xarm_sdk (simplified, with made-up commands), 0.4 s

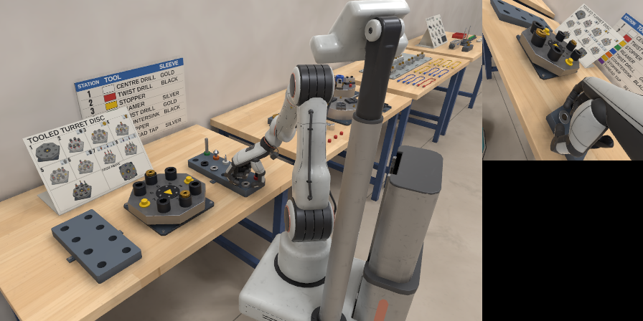R 401 -308 30, 0 0 -100, 97 25 0, 25, tips 24 34 155, 24 98 155, 9 62 106, -14 57 94, -31 55 84. Base. Camera -131 803 855, 39 -78 -50, -89 -45 1
arm.set_servo_cartesian([401.2, -308.2, 30.3, -179.7, -0.1, 104.8])
arm.set_gripper_position(156)
arm.move_thumb(23.6, 33.9, 154.7)
arm.move_index(23.7, 98.3, 155.2)
arm.move_middle(9.2, 62.1, 105.5)
arm.move_ring(-13.9, 57.5, 93.8)
arm.move_little(-30.5, 55.3, 84.5)
base.move(0.0, 0.0, 0.0)

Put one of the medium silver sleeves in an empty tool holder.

arm.set_servo_cartesian([400.0, -307.6, 27.0, -179.6, 0.0, 104.8])
arm.set_gripper_position(70)
arm.move_thumb(24.7, 46.0, 154.6)
arm.move_index(24.9, 88.4, 156.1)
arm.move_middle(9.2, 62.2, 104.8)
arm.move_ring(-14.0, 57.6, 93.0)
arm.move_little(-30.4, 55.4, 84.1)
base.move(-0.1, -0.2, 0.0)
